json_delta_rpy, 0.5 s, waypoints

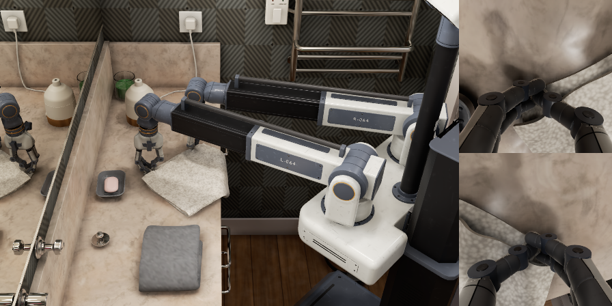R 669 189 22, 15 -3 -99, 52 -85 11, 0, tips 0 -5 145, 12 -4 145, -12 7 147. L 685 372 21, 5 4 -100, -59 -80 -6, 0, tips 0 4 144, 12 3 145, -12 -6 147. Camera -540 1280 1308, 53 -56 -63, -72 -70 1

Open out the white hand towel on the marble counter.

{"right": {"position": {"x": -10.0, "y": 7.8, "z": 68.3}, "rotation": {"roll": 15.0, "pitch": 3.0, "yaw": -32.4}, "thumb": {"thumb_x": 0.0, "thumb_y": 29.5, "thumb_z": -20.3}, "index": {"index_x": 0.0, "index_y": -20.1, "index_z": -13.4}, "middle": {"middle_x": 0.0, "middle_y": -28.3, "middle_z": -15.7}}, "left": {"position": {"x": -4.8, "y": 6.5, "z": 73.9}, "rotation": {"roll": -6.7, "pitch": -5.7, "yaw": 28.8}, "thumb": {"thumb_x": 0.0, "thumb_y": -27.4, "thumb_z": -19.1}, "index": {"index_x": 0.0, "index_y": 19.4, "index_z": -12.6}, "middle": {"middle_x": 0.0, "middle_y": 25.7, "middle_z": -14.8}}}
